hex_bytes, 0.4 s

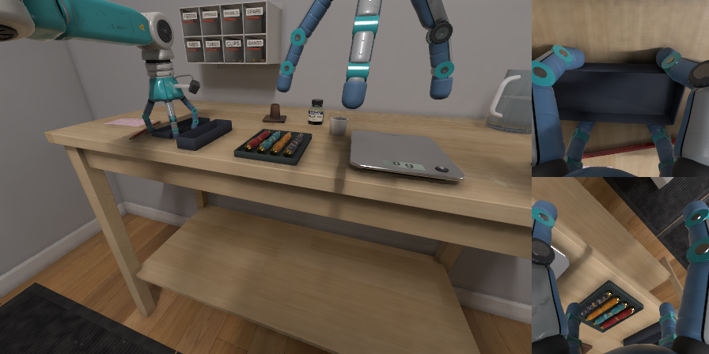R 89 22 239, 0 100 0, -94 0 34, 126, tips 0 -73 123, 72 0 123, 0 72 123, -72 0 123. L -241 162 577, 2 100 5, 42 4 -91, 83, tips 0 49 124, 49 0 124, 0 -47 124, -47 0 123. Head 20 28. Camera 176, 0 47 88, 100 0 0

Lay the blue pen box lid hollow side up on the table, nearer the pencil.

80080080080080080000080080080080080080080080080080080080082580967480080080047B80082C8008228008018007D48007D98007FE800800
